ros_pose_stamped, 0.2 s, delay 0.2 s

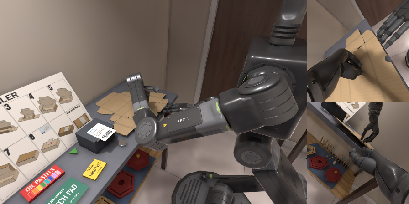R 326 -89 755, 40 11 -91, 87 25 42, 52, tips 67 79 83, 26 141 100, 5 152 103, -18 144 98, -40 121 87. L 509 -21 827, 3 8 -100, -18 98 7, 6, tips 15 -36 124, 21 -56 125, 4 -57 125, -12 -58 122, -28 -60 110. Base. Camera 97 631 1364, 40 -74 -55, -88 -48 1
right_pose: {position: {x: 0.3263, y: -0.0891, z: 0.7550}, orientation: {x: 0.590, y: 0.779, z: 0.171, w: 0.129}}
right_gripper: {position: 0.0525}
right_thumb: {thumb_x: 0.0668, thumb_y: 0.0790, thumb_z: 0.0826}
right_index: {index_x: 0.0262, index_y: 0.1408, index_z: 0.1005}
right_middle: {middle_x: 0.0048, middle_y: 0.1520, middle_z: 0.1033}
right_ring: {ring_x: -0.0180, ring_y: 0.1442, ring_z: 0.0978}
right_little: {little_x: -0.0396, little_y: 0.1214, little_z: 0.0874}
left_pose: {position: {x: 0.5088, y: -0.0209, z: 0.8270}, orientation: {x: -0.091, y: 0.995, z: 0.037, w: 0.021}}
left_gripper: {position: 0.0058}
left_thumb: {thumb_x: 0.0155, thumb_y: -0.0358, thumb_z: 0.1244}
left_index: {index_x: 0.0209, index_y: -0.0565, index_z: 0.1249}
left_middle: {middle_x: 0.0040, middle_y: -0.0568, middle_z: 0.1250}
left_ring: {ring_x: -0.0125, ring_y: -0.0577, ring_z: 0.1220}
left_little: {little_x: -0.0280, little_y: -0.0598, little_z: 0.1096}
base: {forward: 0.0000, left: 0.0000, turn_left: 0.000}

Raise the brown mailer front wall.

right_pose: {position: {x: 0.3288, y: -0.0895, z: 0.7559}, orientation: {x: 0.589, y: 0.779, z: 0.172, w: 0.130}}
right_gripper: {position: 0.0532}
right_thumb: {thumb_x: 0.0669, thumb_y: 0.0791, thumb_z: 0.0830}
right_index: {index_x: 0.0260, index_y: 0.1411, index_z: 0.0996}
right_middle: {middle_x: 0.0047, middle_y: 0.1532, middle_z: 0.1020}
right_ring: {ring_x: -0.0181, ring_y: 0.1445, ring_z: 0.0975}
right_little: {little_x: -0.0399, little_y: 0.1222, little_z: 0.0861}
left_pose: {position: {x: 0.5086, y: -0.0210, z: 0.8142}, orientation: {x: -0.091, y: 0.995, z: 0.038, w: 0.021}}
left_gripper: {position: 0.0057}
left_thumb: {thumb_x: 0.0154, thumb_y: -0.0361, thumb_z: 0.1243}
left_index: {index_x: 0.0209, index_y: -0.0569, index_z: 0.1251}
left_middle: {middle_x: 0.0040, middle_y: -0.0565, middle_z: 0.1243}
left_ring: {ring_x: -0.0124, ring_y: -0.0584, ring_z: 0.1219}
left_little: {little_x: -0.0278, little_y: -0.0606, little_z: 0.1095}
base: {forward: 0.0000, left: 0.0001, turn_left: 0.000}
